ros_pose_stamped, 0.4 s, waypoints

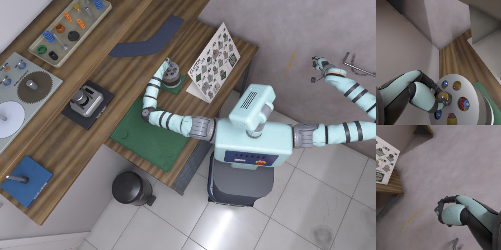R 440 -316 1163, 26 2 -97, 96 9 26, 0, tips 28 65 80, 24 92 102, 4 34 54. L 500 499 982, 0 1 -100, -100 -5 0, 4, tips 13 -28 104, 13 -52 105, 5 -37 56. Base. Camera -359 153 2351, 33 12 -93, 12 -99 -8
right_pose: {position: {x: 0.4402, y: -0.3162, z: 1.1626}, orientation: {x: 0.670, y: 0.731, z: 0.095, w: 0.088}}
right_gripper: {position: 0.0000}
right_thumb: {thumb_x: 0.0275, thumb_y: 0.0651, thumb_z: 0.0795}
right_index: {index_x: 0.0243, index_y: 0.0918, index_z: 0.1021}
right_middle: {middle_x: 0.0042, middle_y: 0.0341, middle_z: 0.0538}
left_pose: {position: {x: 0.5000, y: 0.4993, z: 0.9822}, orientation: {x: -0.725, y: 0.689, z: 0.004, w: 0.001}}
left_gripper: {position: 0.0042}
left_thumb: {thumb_x: 0.0129, thumb_y: -0.0276, thumb_z: 0.1040}
left_index: {index_x: 0.0128, index_y: -0.0521, index_z: 0.1053}
left_middle: {middle_x: 0.0054, middle_y: -0.0367, middle_z: 0.0565}
base: {forward: 0.0000, left: 0.0000, turn_left: 0.000}

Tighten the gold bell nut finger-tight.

right_pose: {position: {x: 0.4404, y: -0.3163, z: 1.1627}, orientation: {x: 0.670, y: 0.731, z: 0.095, w: 0.088}}
right_thumb: {thumb_x: 0.0275, thumb_y: 0.0651, thumb_z: 0.0794}
right_index: {index_x: 0.0238, index_y: 0.0914, index_z: 0.1018}
right_middle: {middle_x: 0.0042, middle_y: 0.0341, middle_z: 0.0537}
left_pose: {position: {x: 0.5001, y: 0.4989, z: 0.9807}, orientation: {x: -0.385, y: 0.923, z: 0.000, w: 0.000}}
left_gripper: {position: 0.0000}
left_thumb: {thumb_x: 0.0137, thumb_y: -0.0441, thumb_z: 0.0980}
left_index: {index_x: 0.0159, index_y: -0.0334, index_z: 0.0983}
left_middle: {middle_x: 0.0054, middle_y: -0.0378, middle_z: 0.0543}
